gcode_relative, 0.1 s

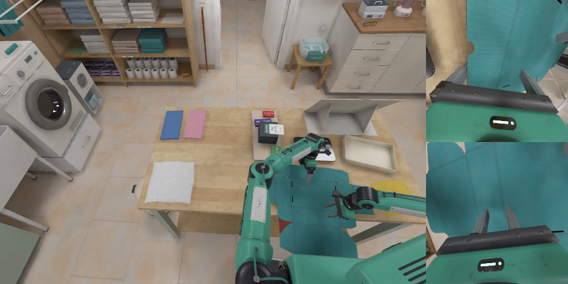R 417 -160 927, 1 37 -93, 100 -6 -1, 38. L 608 -82 924, -42 2 -91, -91 5 42, 110. Base. Camera 53 326 1988, 58 8 -81, 7 -100 -5

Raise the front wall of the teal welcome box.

T1 G91 G1 X13.4 Y0.3 Z2.6 A-1.4 B0.1 C0.0 S42.1
